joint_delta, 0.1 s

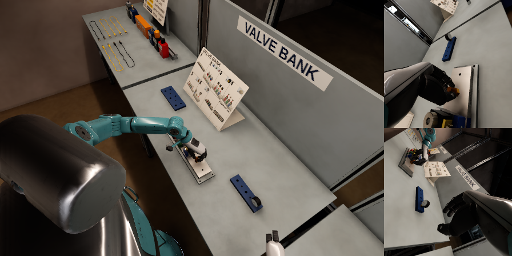R joints 7 28 8 111 71 -63 -60, 481 -259 172, 50 18 -85, 45 78 44, 30, tips 15 24 125, 24 69 125, 6 69 125. L joints 28 44 -38 101 56 -58 -13, 460 210 61, 0 1 -100, -69 72 1, 6, tips 14 -36 124, 24 -58 125, 5 -55 124. Torso joints 409. Base. Camera 182 -229 977, 30 53 -79, 87 -49 0

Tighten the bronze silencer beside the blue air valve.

R500500500499501500500501t500500500i500500500 L587486453378726437142494t503482494i498507498m501505497 B500500500
